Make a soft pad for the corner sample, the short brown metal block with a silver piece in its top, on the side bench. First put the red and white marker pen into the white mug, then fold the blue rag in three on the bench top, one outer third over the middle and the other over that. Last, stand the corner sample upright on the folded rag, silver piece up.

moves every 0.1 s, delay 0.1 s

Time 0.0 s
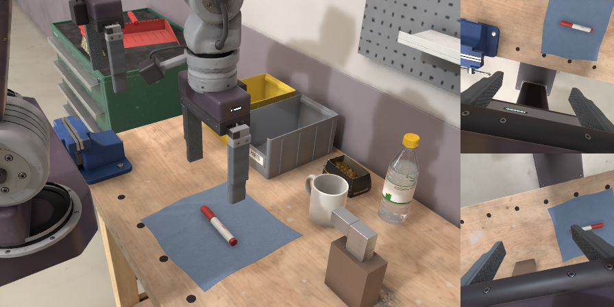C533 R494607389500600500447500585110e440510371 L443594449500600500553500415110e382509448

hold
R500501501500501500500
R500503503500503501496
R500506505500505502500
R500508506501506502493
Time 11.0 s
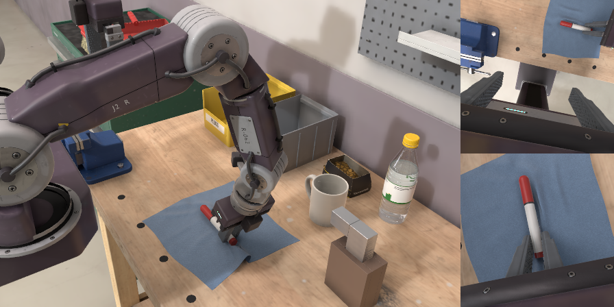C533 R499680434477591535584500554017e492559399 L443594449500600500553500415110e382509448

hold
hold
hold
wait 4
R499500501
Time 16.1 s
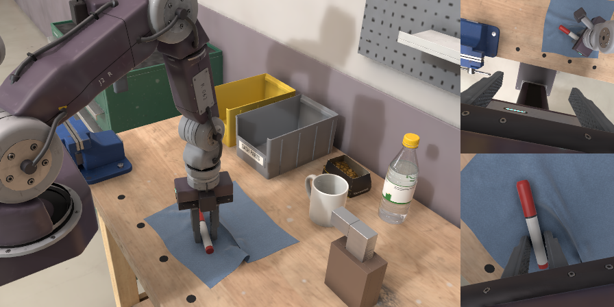C533 R486681433500600500597500525022e473552418 L443594449500600500553500415110e382509448

R500499500500500500497
hold
R500500499500500500497
R499500499
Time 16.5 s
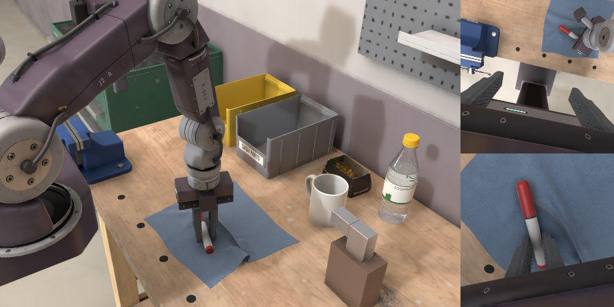C533 R487681434500600500597500525016e473552418 L443594449500600500553500415110e382509448

R499499500501500500497
hold
R500500499
hold
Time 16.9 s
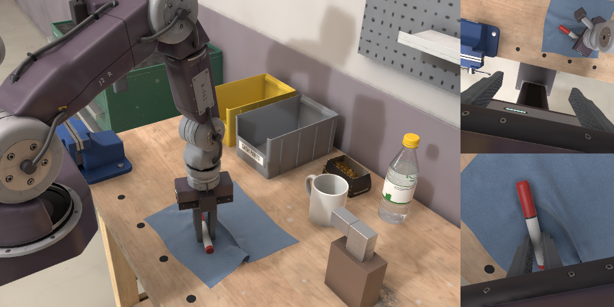C533 R487681434500600500597500525016e473552418 L443594449500600500553500415110e382509448

hold
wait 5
R500498500
R500494500
R500490500
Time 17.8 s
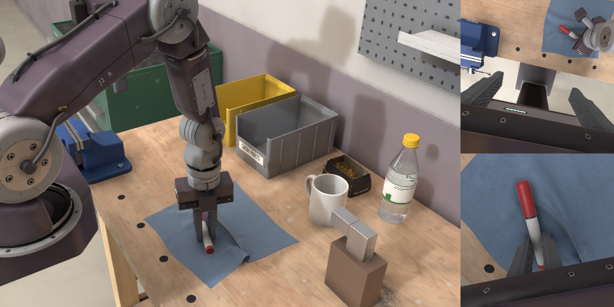C533 R487680434500600500597500525016e473552418 L443594449500600500553500415110e382509448

R500487500
R501486500
R501485501
R501485501
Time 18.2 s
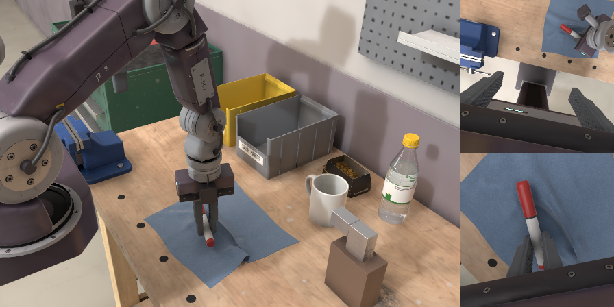C533 R487675434500600500597500525016e472548416 L443594449500600500553500415110e382509448

R500485500
R500486500
R500487500
R500489499
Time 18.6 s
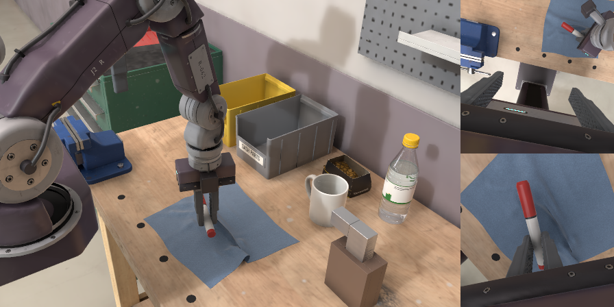C533 R488669434500600501597500525016e470543414 L443594449500600500553500415110e382509448

R500492499
R500496500
hold
hold
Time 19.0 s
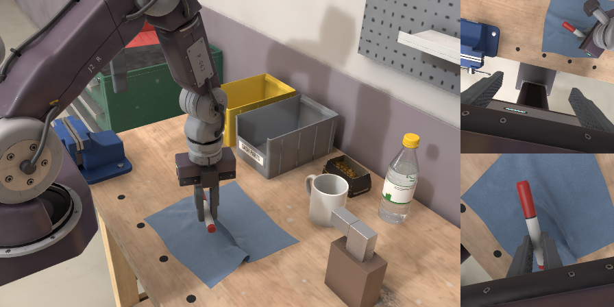C533 R488666434500600500597500525016e470541413 L443594449500600500553500415110e382509448

hold
R499499499
L499502499
Re497501498 L499504499e500505500
R500499500e496502497 L499507499e500509500
R500498500e495502496 L499509500e500512500
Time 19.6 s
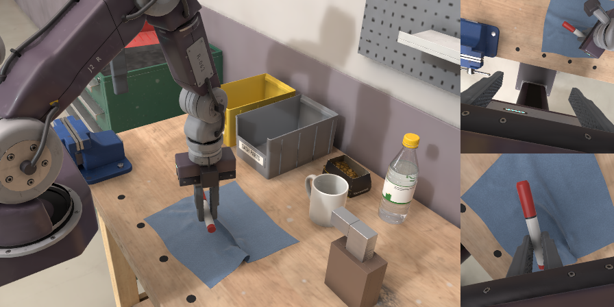C533 R488666434500600500597500525016e469541413 L443595449500600500553500415110e382510448

Re495503495 L500511500e500513500
Re494504494 L499514499e500515500
Re493505494 L499516499e500516500
Re493506493 L499517499e500518500
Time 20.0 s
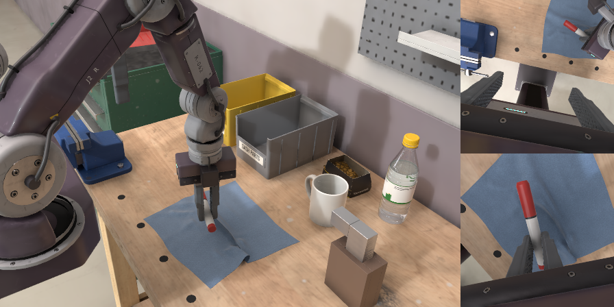C533 R488666434500600501597500525016e467542410 L443601449500600500553500415110e382516448

Re492507492 L499518500e500520500
Re491508491 L499519500e500521500
R499499499499500500500e491509491 L500520499e500521500
Re491509491 L500521499e500521500
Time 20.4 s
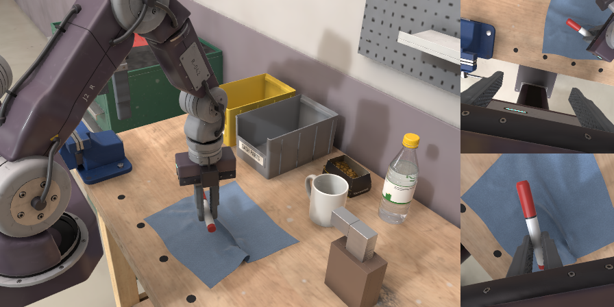C533 R488666434500600501597500525016e464545407 L443609449500600500553500415110e382524448

Re492510491 L499522500e500521500
Re492510491 L499522500e500521500
Re492511491 L499521499e500521500
Re492512491 L499520499e500521500
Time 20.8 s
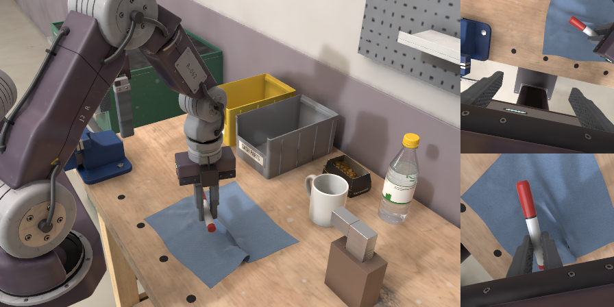C533 R488666434500600500597500525016e460550403 L443619449500600500553500415110e382533448

Re492512491 L499519500e499521500
R500500500e493512491 L500517500e499520500
Re494512493 L500516499e500518500
Re495510494 L500514499e500515500
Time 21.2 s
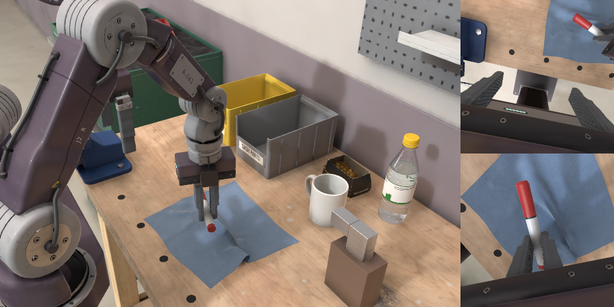C533 R488666434500600500597500525016e457555399 L443627449500600500553500415110e382542448

Re496508495 L499512500e500513500
Re497507496 L499510500e500510500
R499501500e497506497 L499508500e500508500
Re498504498 L500505499e500506500
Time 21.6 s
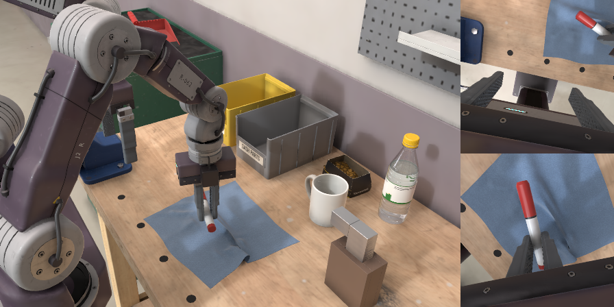C533 R488666434500600500597500525016e455558397 L443633449500600500553500415110e382548448

L500503499
hold
L499500500
hold
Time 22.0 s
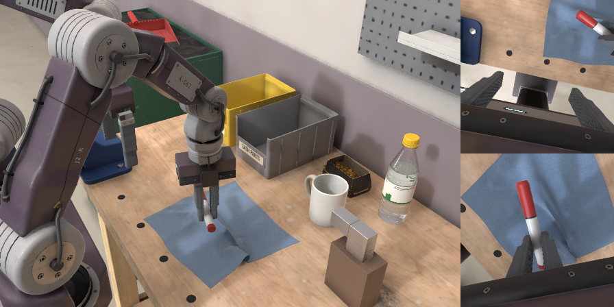C533 R488666434500600500597500525016e455560396 L443634449500600500553500415110e382549448

hold
R500499499
R501498500501499499500
R503497501502497498500
R505495501502496498500
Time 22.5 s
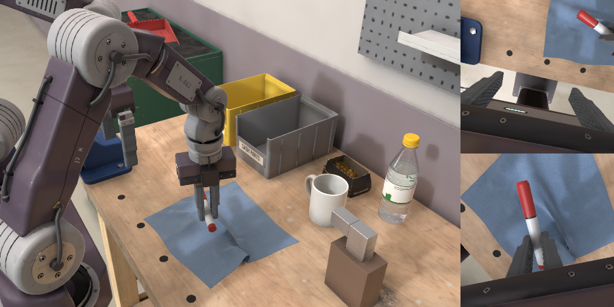C533 R488666434501600501597499526016e454559396 L443634449500600500553500415110e382549448

R506494501503495498500
R508492502503493497500
R510491503504492495500
R511489503504491494500
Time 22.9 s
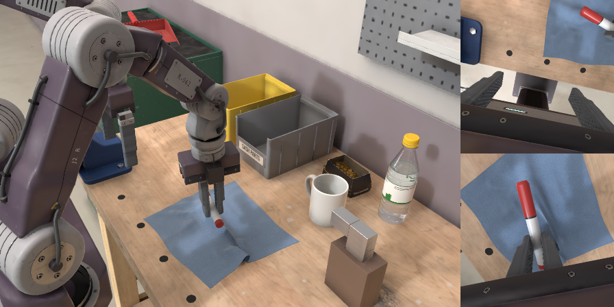C533 R491663435505600505594494534016e454558394 L443634449500600500553500415110e382549448

R512488503504489494500
R515488503504488493500
R517488504505487491500
R518487504504487490500
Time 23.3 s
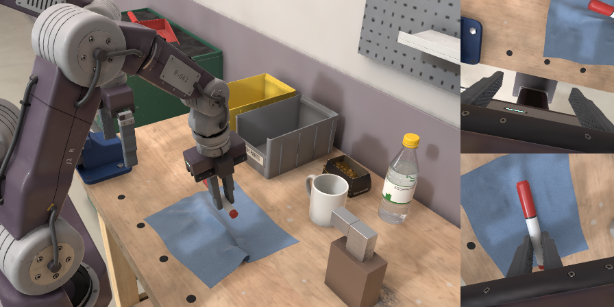C533 R498658437513598513586482548016e452556390 L443634449500600500553500415110e382549448

R519485504504487490500
R518486505503486490500
R518487505503486489500
R518487505503487489500
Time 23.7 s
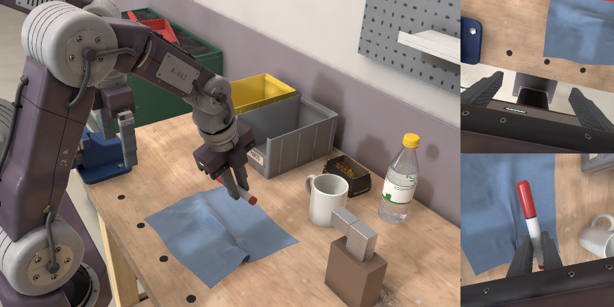C533 R506653439524595522570467563016e450555387 L443634449500600500553500415110e382549448

R518488506502487488500
R519488506501487487500
R519489505501487487500
R519490505500488487500
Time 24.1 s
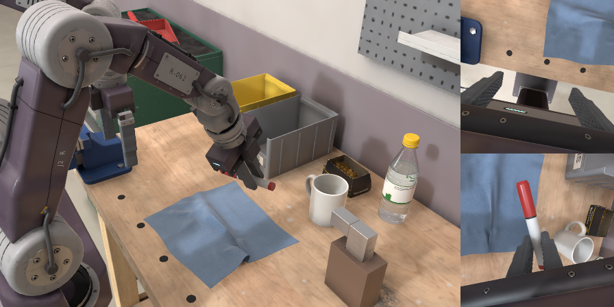C533 R514648441535589530549455575016e449554385 L443634449500600500553500415110e382549448

R519491505500488487500
R519491505499488487500
R519491505499488486500
R520491506498489485500
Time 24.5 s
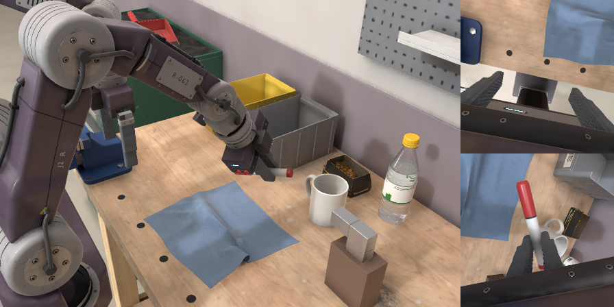C533 R523644444545581537525449582016e450554384 L443634449500600500553500415110e382549448

R521491506498489485500
R521491506498489485500
R521492505497490485500
R521492505496490485500
